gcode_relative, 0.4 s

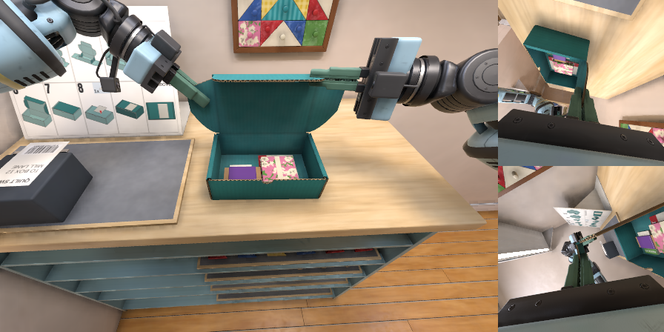R 559 -134 1051, 33 94 -6, -21 1 -98, 2. L 597 68 1000, -2 -71 -71, 100 -2 -1, 2. Base. Head -3 46. Camera 232 -4 1181, 70 -4 -72, -5 -100 0

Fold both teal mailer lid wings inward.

T1 G91 G1 X-0.7 Y0.7 Z-8.5 A-0.1 B-14.0 C-0.2 S0.0
T2 G91 G1 X0.0 Y0.0 Z0.0 A0.0 B0.0 C0.0 S0.2
